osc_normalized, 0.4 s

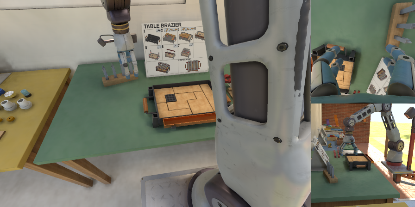R 813 235 183, 0 0 -100, 97 25 0, 110, tips 18 -63 147, 18 63 147, -18 63 147, -18 -63 147. Base. Camera 307 179 503, 65 -9 -76, -14 -99 0

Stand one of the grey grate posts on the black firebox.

[0.489, -0.003, -0.078, 0.000, 0.009, -0.014, -0.31, 0.000, 0.061, -0.001, 0.000, -0.085, 0.001, 0.000, -0.085, 0.001, 0.000, 0.092, 0.001, 0.000, 0.000, 0.000]
